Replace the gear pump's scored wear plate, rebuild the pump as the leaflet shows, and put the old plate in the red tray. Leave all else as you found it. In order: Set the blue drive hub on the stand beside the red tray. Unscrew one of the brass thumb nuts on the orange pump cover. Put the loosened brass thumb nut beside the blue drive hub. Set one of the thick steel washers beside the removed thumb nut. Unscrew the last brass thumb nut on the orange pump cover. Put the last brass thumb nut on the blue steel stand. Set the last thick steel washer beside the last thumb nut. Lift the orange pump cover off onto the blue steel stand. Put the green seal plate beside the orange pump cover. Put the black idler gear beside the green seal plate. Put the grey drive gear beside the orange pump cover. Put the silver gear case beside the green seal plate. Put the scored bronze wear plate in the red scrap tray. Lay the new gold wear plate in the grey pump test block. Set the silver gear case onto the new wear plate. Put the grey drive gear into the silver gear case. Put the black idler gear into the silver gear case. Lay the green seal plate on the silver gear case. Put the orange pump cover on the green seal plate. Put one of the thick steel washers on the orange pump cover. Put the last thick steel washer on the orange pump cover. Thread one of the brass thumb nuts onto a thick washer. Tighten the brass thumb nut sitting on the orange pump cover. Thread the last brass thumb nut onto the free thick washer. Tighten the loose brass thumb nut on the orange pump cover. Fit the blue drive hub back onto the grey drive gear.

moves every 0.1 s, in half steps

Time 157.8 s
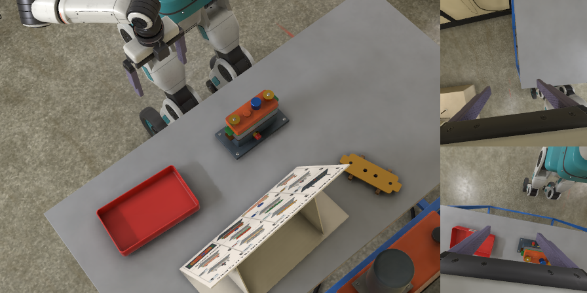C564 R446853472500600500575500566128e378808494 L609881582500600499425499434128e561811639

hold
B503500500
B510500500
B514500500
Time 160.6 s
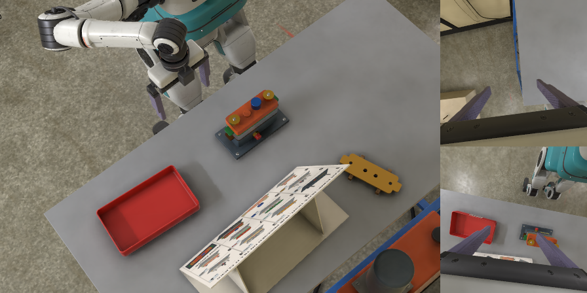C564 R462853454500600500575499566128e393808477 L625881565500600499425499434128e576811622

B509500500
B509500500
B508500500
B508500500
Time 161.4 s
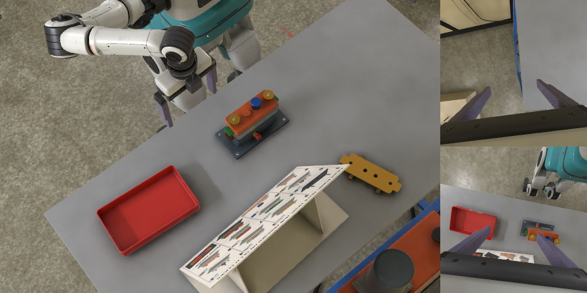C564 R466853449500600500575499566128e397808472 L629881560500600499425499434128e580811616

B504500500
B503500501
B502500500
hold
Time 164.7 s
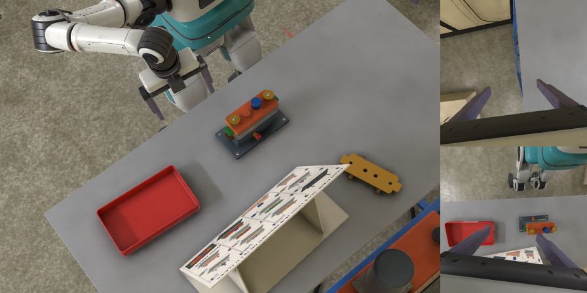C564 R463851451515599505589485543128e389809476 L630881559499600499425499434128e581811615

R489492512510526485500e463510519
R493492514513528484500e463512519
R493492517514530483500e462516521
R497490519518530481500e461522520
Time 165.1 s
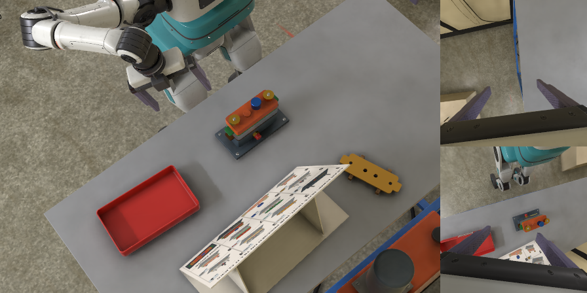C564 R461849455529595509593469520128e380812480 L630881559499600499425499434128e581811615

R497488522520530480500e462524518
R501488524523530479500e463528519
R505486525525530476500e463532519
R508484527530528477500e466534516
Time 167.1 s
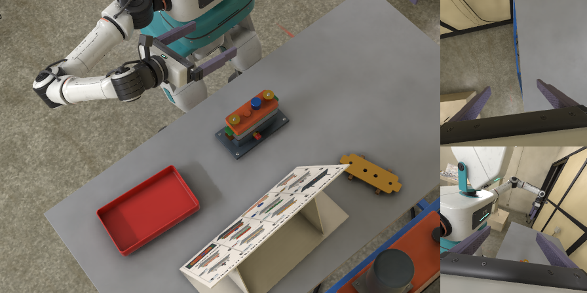C564 R483833485565534568575486435128e379852465 L630881559500600499425499434128e581811615

R561548502489484531500e585468448
R554548502483488532500e583460459
R551548503478490533500e581452468
R547548498474494536500e576444479
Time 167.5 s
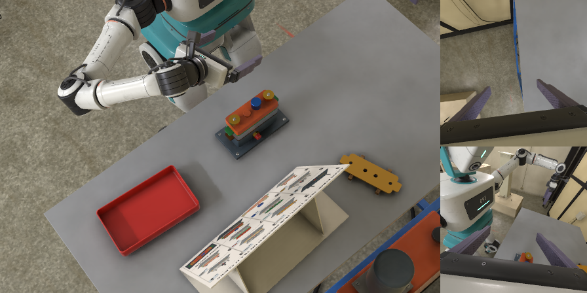C564 R495843485547558567583499444128e399844455 L630881559500600499425499434128e581811615

R540544493471498536500e573438488
R534538489468500534500e568436499
R528534483466504533500e560434506
R521528476466506530500e553434514
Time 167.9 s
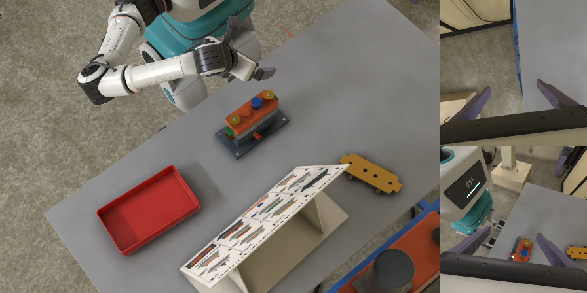C564 R502851482528582550581507442128e414830454 L630881559500600499425499434128e581811615

R516520472467508528500e547434519
R510514471466510526500
R505506467466512523500e536444526
R503500466470512521500
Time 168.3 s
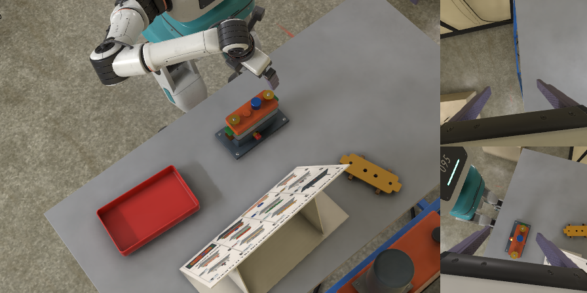C564 R504854475513596525575507434128e424816459 L630881559500600499425499434128e581811615

R499496468472512517500e526452529
R498494470474512514500
R496490473478510512500e518464527
R498490477482508509500
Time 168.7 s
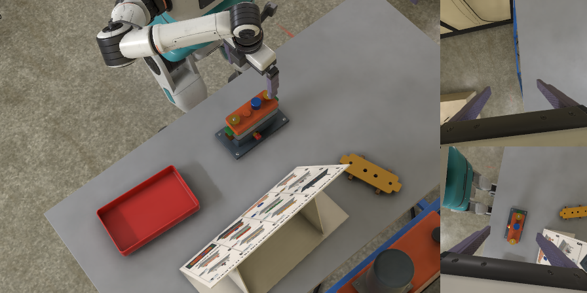C564 R503852468504600507569502427128e429807465 L630881559500600499425499434128e581811615

R497490483486506507500
R497492486489504505500
R500496493493502503500
R499500497496502502500
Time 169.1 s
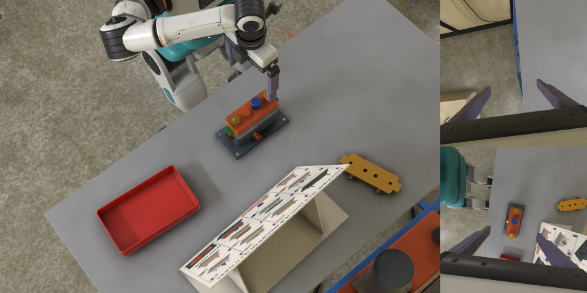C564 R503851466500600500566500425128e431805467 L630881559500600499425499434128e581811615

hold
hold
R500516500500500500460e496498499
R503532499500502500460
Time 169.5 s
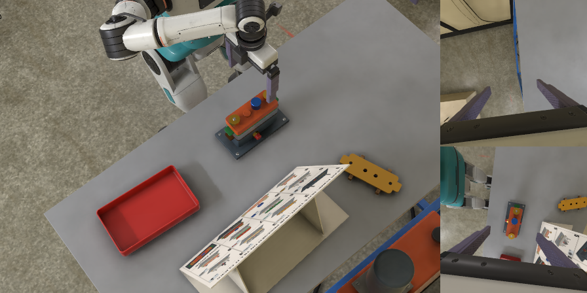C564 R503853466500600499566500425124e431804467 L630881559500600499425499434128e581811615

R502544501501502498460
R502552501501502498460
R502556501500504500460
R504556501500504500470
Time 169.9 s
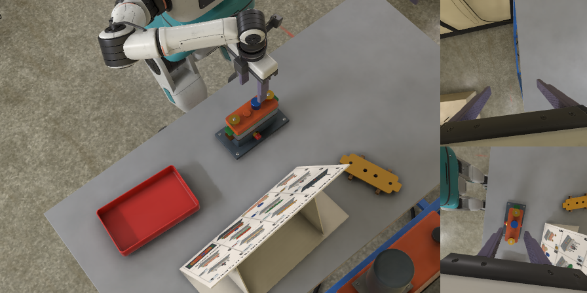C564 R504865466500600499564499423050e430808464 L630881559500600499425499434128e581811615

R504554501
R503552499500502500500e500512493
R503544499500504500500
R503532502
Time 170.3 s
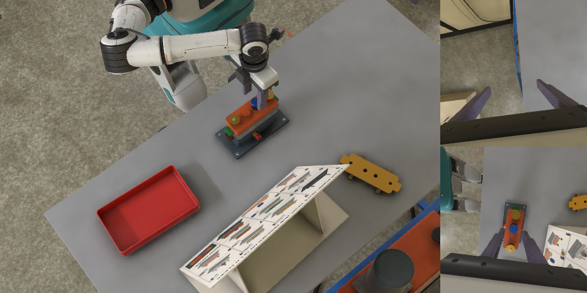C564 R504875466500600499562500422050e430811462 L630881559499600499425499434128e581811615

R502518501
R500506500
hold
hold
R502508501
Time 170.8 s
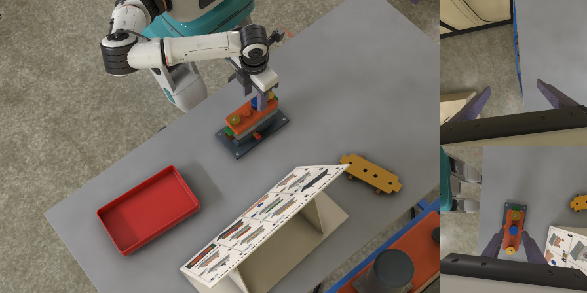C564 R504877467500600499562499422050e430812461 L630881559500600499425499434128e581811615

R502518501
R502524501
R502526501
R501526503
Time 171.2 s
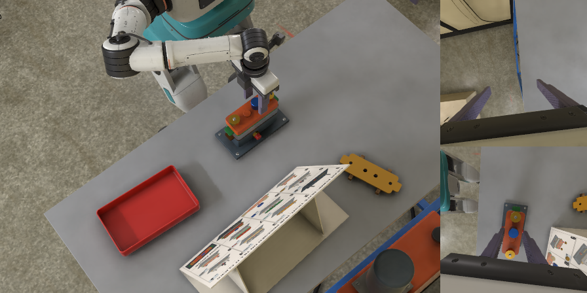C564 R505882467500600499562500422050e430813460 L630881559500600499425499434128e581811615

R501522503
hold
R500502500
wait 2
R500500500500500500460
R500500500500500500460
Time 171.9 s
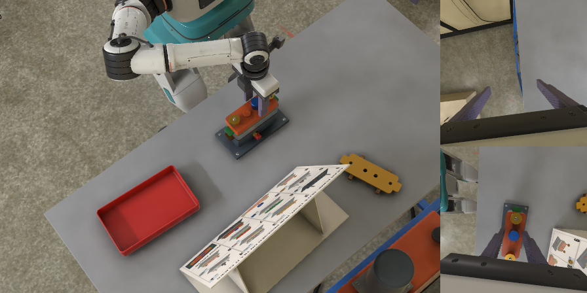C564 R505885467500600499562499422050e431815460 L630881559500600499425499434128e581811615

R500500500500500500460
hold
R500500500500500500460
R500500500500500500472
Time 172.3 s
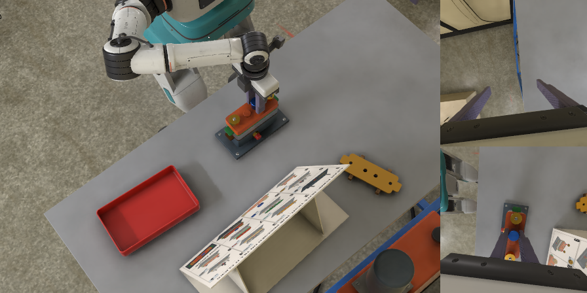C564 R505885467500600499562500422027e431815460 L630881559500600499425499434128e581811615

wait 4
R500496500
R499494502
R499490502
R499488502
R499484502
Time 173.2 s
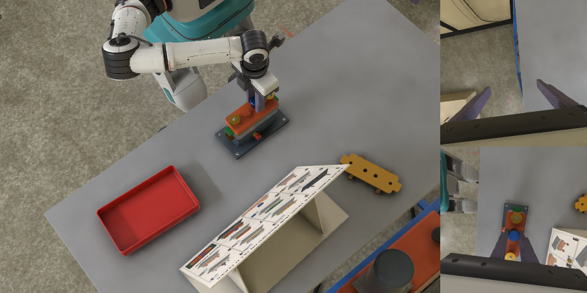C564 R505883467500600499562499422027e430814460 L630881559500600499425499434128e581811615

R500492500
R500494500
R500490500
R500486500
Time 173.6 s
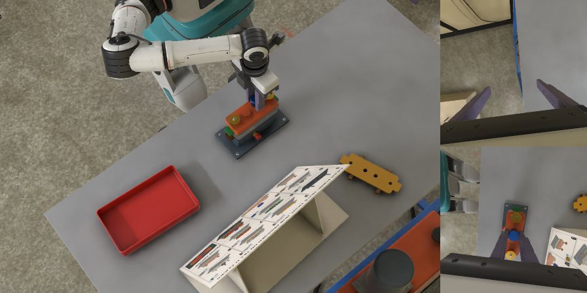C564 R505881467500600499562499422027e430813460 L630881559500600499425499434128e581811615

R500486500
R500484500
R500484500
R500484500
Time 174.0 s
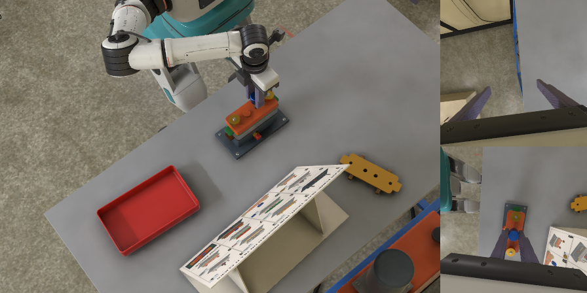C564 R505877467500600499562499422027e430813461 L630881559500600499425499434128e581811615

R500486500e500488507
R500490500
hold
hold
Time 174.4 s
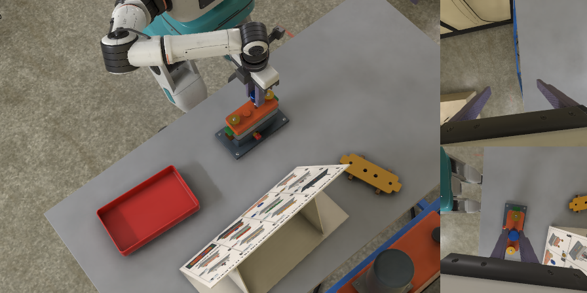C564 R505875467500600499562499422027e430811462 L630881559500600499425499434128e581811615

R486502488
R471502476
R456500461
R447498453
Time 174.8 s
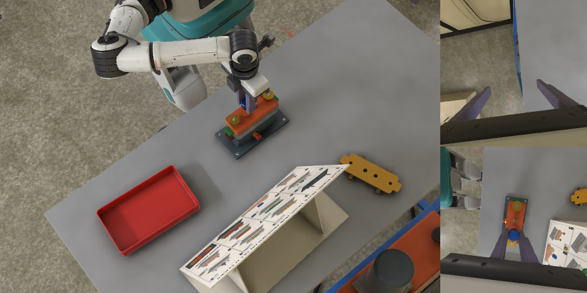C564 R497876461501600500562499422027e424813461 L630881559499600499425499434128e581811615

R443498448
R440500446
R439500447e448516499
R439500447
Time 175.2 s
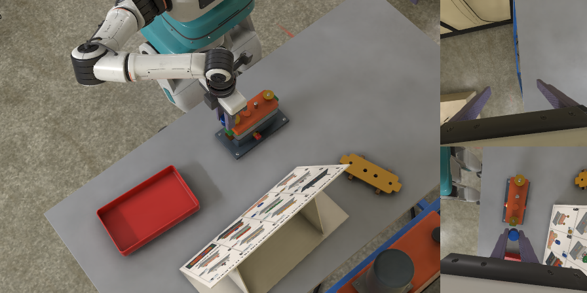C564 R484875449501600500562499422027e412818459 L630881559500600499425499434128e581811615

R439502447
R440506446
R443518448
R448534451
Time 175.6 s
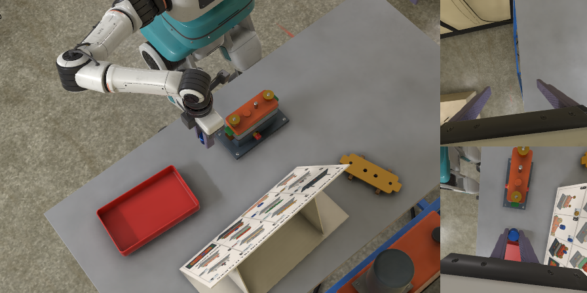C564 R471879437501600500562499422027e401824459 L630881559499600499425499434128e581811615

R458552462e470528502
R472566474
R486574486
R494576491
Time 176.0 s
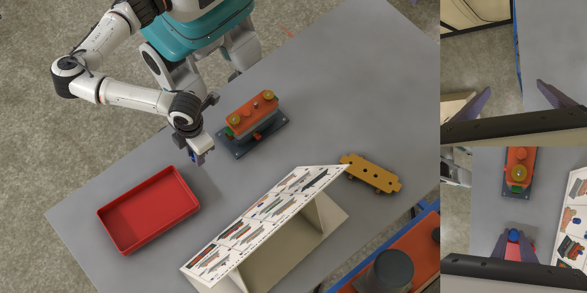C564 R466894432500600500562500422027e396831459 L630881559499600499425499434128e581811615

R498572496
R501564498
R502554501e502508497
R502542501
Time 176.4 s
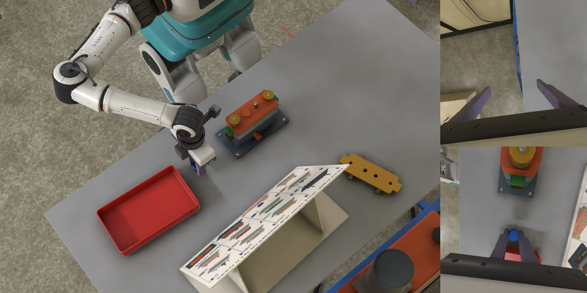C564 R466907432500600500562500422027e395835458 L630881559500600499425499434128e581811615

R503530499
R500524500
R500516500e498516496
R500510500
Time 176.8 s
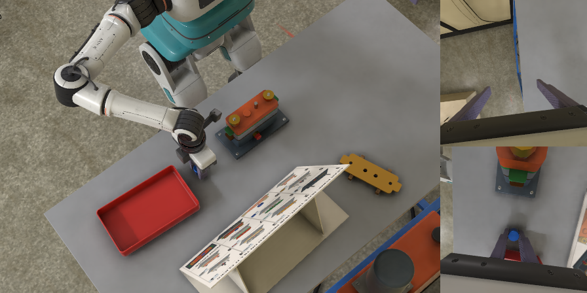C564 R466912432500600499562500422027e395837457 L630881559500600499425499434128e581811615

R500506500
hold
hold
R500500500500500500516
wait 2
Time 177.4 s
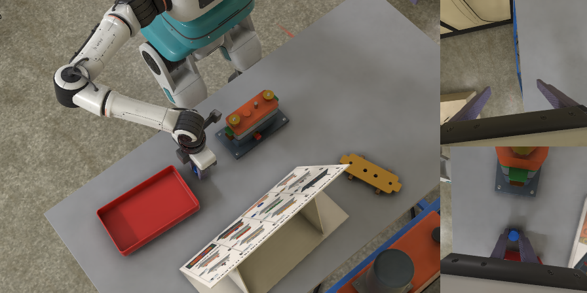C564 R466912432500600499562499422027e395838457 L630881559500600499425499434128e581811615

hold
hold
hold
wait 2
R500492500
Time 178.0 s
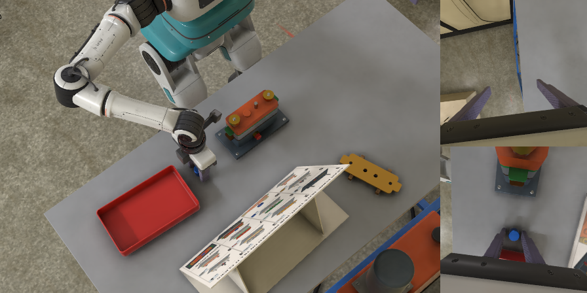C564 R466912432500600499562499422043e395838457 L630881559500600499425499434128e581811615

R499484502500504500500
R499480502500516500500
R500482500500530500500
R501482498500538500500
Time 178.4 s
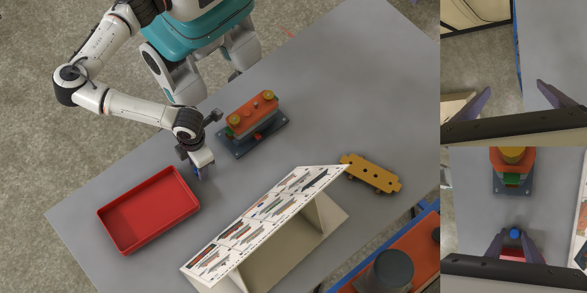C564 R466909432500600499552499415043e395837457 L630881559500600499425499434128e581811615

R500480500500538500500
R500474500500538500500
R500472500500538500500
R500470500502536501500
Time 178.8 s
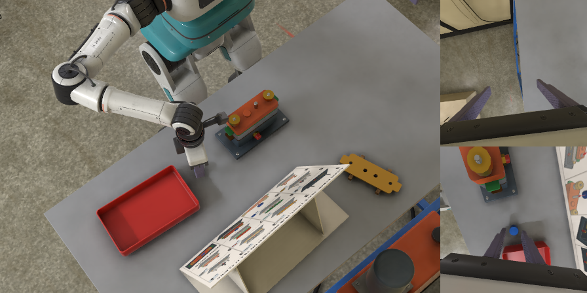C564 R466903432500600499525499403043e395836458 L630881559500600499425499434128e581811615

R502470501502536501500
R500470500500538500500
R499470502500538500500
R499468502500538500500
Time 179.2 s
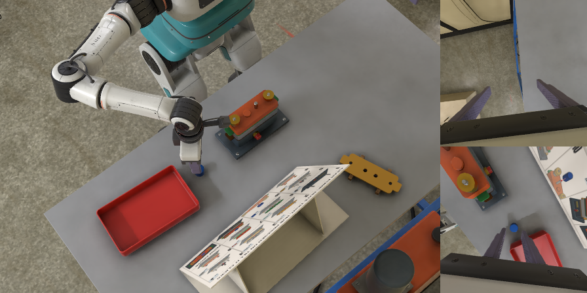C564 R466896433500600500496500400043e395834458 L630881559500600499425499434128e581811615

R501468498500538500500
R498470499500536500500e504482505
R498468499500536500500
R502466501500538500500
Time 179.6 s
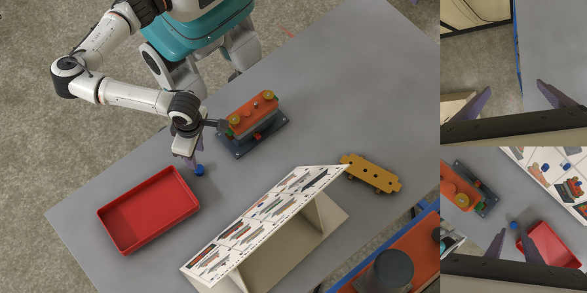C564 R465889432500600500467500406043e396831459 L630881559499600499425499434128e581811615

R505468503500538500500
R505470503499538502500
R504470505499536502500
R507470507500536500500
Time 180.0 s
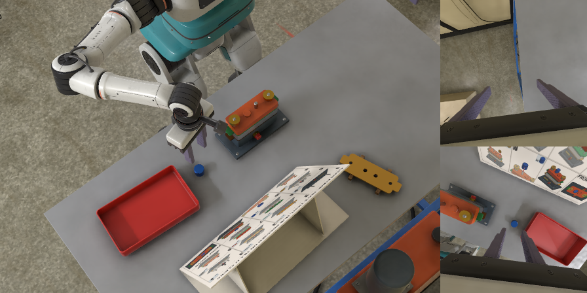C564 R467882433499600499441499419043e398828459 L630881559500600499425499434128e581811615

R511474509500538500500
R514478514500538500500
R519482518500538500500e514478504
R522484522500538500500
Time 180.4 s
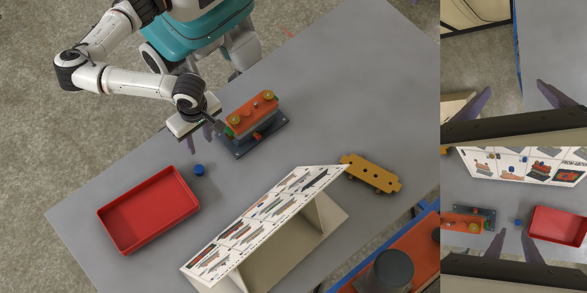C564 R470877436499600500420499440043e400824460 L630881559500600499425499434128e581811615

R522486522500536500500
R522490522500536500500
R522494522501538498500
R523498523501538498500
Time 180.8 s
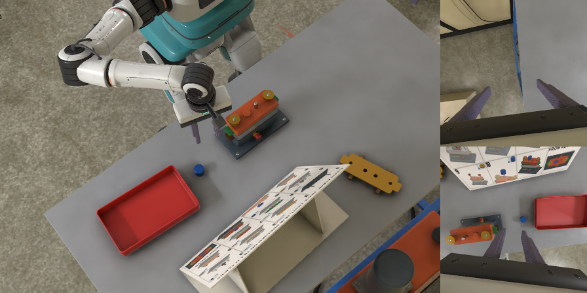C564 R475875441500600500406500465043e403820460 L630881559500600499425499434128e581811615

R523500523500538500500
R525500524502538501500
R525500524500538500500e518480505
R523500520500538500500
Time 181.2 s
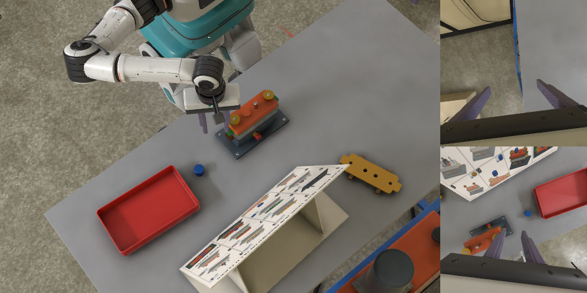C564 R480875447499600500400499494043e408817461 L630881559500600499425499434128e581811615

R521498519501536498500
R519500518501536498500
R518500519500538500500
R517500518500538500500
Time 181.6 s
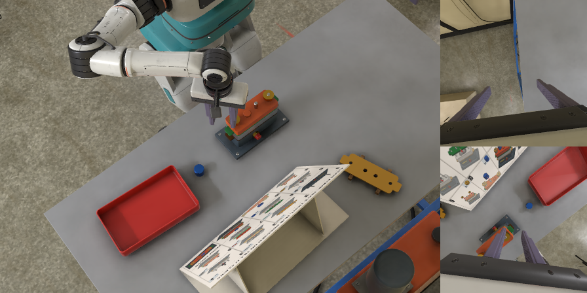C564 R485874451500600500403500523043e411814462 L630881559500600499425499434128e581811615

R516502515500538500500e513482509
R516504513500538500500
R513504513500536500500
R512504511500536500500
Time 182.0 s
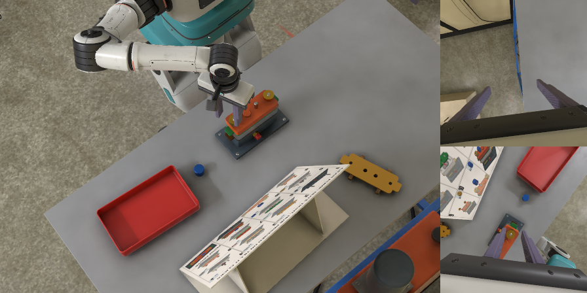C564 R489875454500600500414500550043e414811463 L630881559500600499425499434128e581811615

R512504511500538500500
R511506509501538498500
R508508506501536498500
R505508503500538500500e503504495
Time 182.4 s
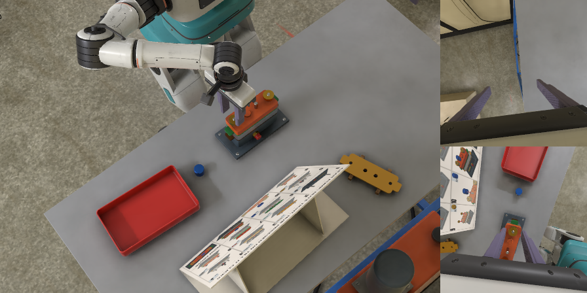C564 R491877456500600501432500573043e416809464 L630881559500600499425499434128e581811615

R502508504500538500500
R501510503500538500500
R502508501500534500500
R502504501500520500500
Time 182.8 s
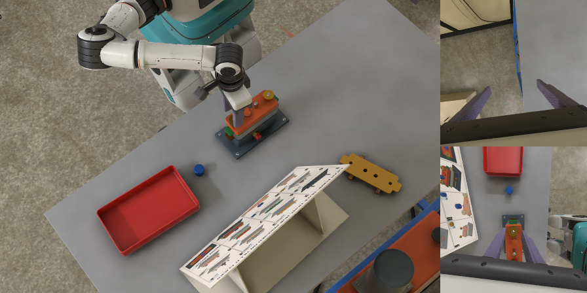C564 R491878456500600500455500589043e416809464 L630881559500600499425499434128e581811615

hold
hold
hold
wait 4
R500508500500502500500
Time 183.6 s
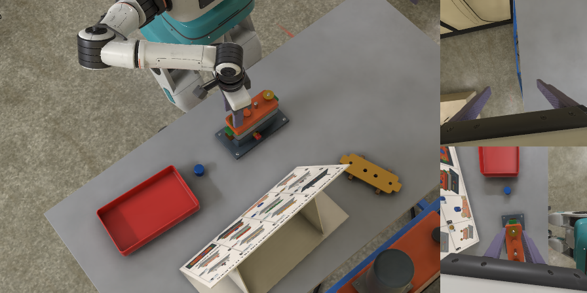C564 R491879456500600500458500591043e416809464 L630881559500600499425499434128e581811615

R500516500
R500522500500502500500
R501524498
R501522498500502500500
